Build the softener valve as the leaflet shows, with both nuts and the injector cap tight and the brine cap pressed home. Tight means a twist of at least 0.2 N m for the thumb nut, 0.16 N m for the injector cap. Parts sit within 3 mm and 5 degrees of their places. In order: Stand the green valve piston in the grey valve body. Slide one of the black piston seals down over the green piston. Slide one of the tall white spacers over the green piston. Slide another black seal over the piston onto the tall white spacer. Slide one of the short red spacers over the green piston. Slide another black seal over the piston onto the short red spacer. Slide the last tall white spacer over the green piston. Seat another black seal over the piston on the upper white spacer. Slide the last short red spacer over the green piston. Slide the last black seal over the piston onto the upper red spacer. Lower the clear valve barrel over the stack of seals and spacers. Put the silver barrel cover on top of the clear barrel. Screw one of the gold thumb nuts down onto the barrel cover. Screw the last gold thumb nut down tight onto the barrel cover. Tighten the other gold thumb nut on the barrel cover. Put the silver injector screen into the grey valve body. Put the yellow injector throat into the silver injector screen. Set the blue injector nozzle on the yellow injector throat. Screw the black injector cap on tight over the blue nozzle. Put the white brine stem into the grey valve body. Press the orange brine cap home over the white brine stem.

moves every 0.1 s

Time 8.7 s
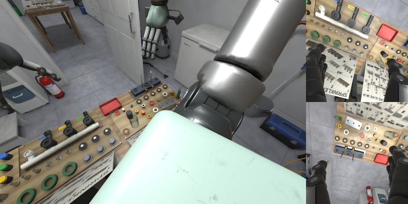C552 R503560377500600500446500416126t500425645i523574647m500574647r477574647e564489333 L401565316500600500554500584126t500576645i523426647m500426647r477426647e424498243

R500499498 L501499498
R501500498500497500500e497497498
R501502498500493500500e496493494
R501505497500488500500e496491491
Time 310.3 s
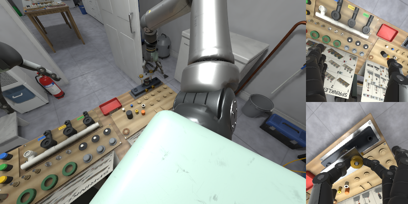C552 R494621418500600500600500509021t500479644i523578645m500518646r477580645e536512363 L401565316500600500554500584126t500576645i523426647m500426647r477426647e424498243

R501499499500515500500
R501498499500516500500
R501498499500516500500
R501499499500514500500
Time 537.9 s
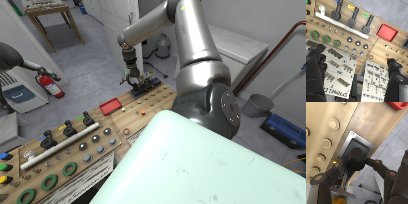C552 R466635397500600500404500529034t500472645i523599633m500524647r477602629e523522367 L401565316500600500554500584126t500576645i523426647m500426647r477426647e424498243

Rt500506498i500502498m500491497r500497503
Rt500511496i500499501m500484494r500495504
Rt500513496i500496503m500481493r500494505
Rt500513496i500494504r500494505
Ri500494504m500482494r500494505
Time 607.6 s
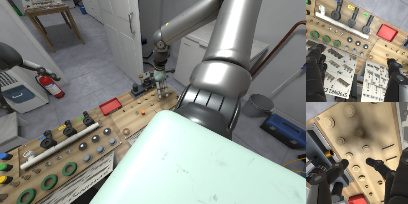C552 R506631386500600500528500404035t500473644i523596635m500526646r477595635e558511356 L401565316500600500554500584126t500576645i523426647m500426647r477426647e424498243

R479501469500515500500
R478500470500516500500
R477500470500516500500
R478501470500515500500
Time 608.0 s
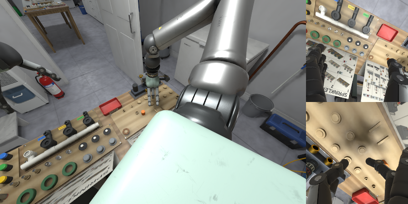C552 R497632374500600500507500400035t500473644i523596635m500526646r477595635e555515359 L401565316500600500554500584126t500576645i523426647m500426647r477426647e424498243

R479501470500515500500
R480501469499516500500e480501508
R480501469499516500500
R480502470500516500500
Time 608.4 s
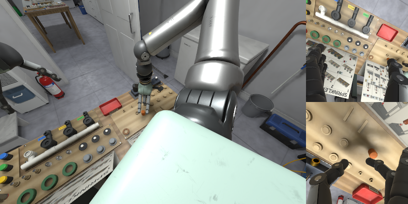C552 R487633360500600500480500402035t500473644i523596635m500526646r477595635e547516362 L401566316500600500554500584126t500576645i523426647m500426647r477426647e424498243

R483508472500515501500
R489517476500511501500
R494520481500507500500
R498517488500504500500
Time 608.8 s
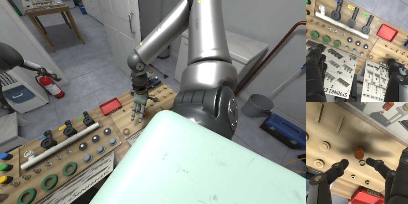C552 R483641351501600500466500406035t500473644i523596635m500526646r477595635e536517365 L401566316500600500554500584126t500576645i523426647m500426647r477426647e424498243

R499510493
R500503497
hold
hold
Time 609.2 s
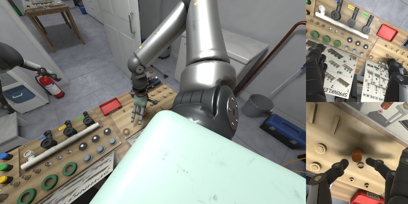C552 R482643350500600500465500406035t500473644i523596635m500526646r477595635e534519366 L401565316500600500554500584126t500576645i523426647m500426647r477426647e424498243

hold
R501502499i500507494r500507494
R501506499t500503500i500506495m500496500r500506495
R501509499t500500501i500507494m500500501r500507494
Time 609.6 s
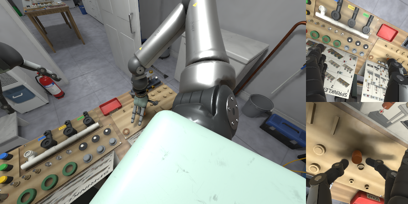C552 R483644350500600500465500406035t500473644i523598633m500526646r477598633e533520366 L401566316500600500554500584126t500576645i523426647m500426647r477426647e424498243

R501511499t500501500m500499500
R500509499t500505499i500501499m500494498r500502498
R500505499t500501500i500502498m500499500r500503498
R500502499t500499500
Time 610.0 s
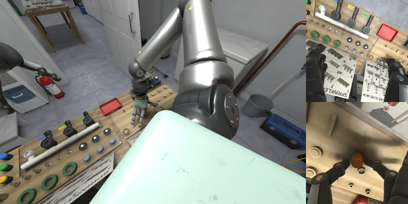C552 R483648350500600500465500406029t500476644i523600631m500522646r477601631e531522367 L401566316500600500554500584126t500576645i523426647m500426647r477426647e424498243

hold
Ri500503497
Rt500499500
Rt500501500i500502498m500499500
R500498498t500505500m500495500
R500498497t500508500m500492500
